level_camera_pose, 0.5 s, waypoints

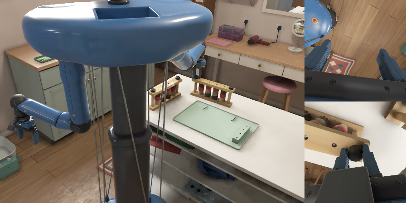R 323 825 1705, 0 100 0, -99 0 11, 31. L -624 904 1103, 0 100 0, -90 0 43, 94. Base. Camera 1768, 1 52 86, 100 -2 0
R581706676500600500401500511031 L344726526500600500410500543094 B500500500

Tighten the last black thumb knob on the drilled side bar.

R581706676500600500401500511045
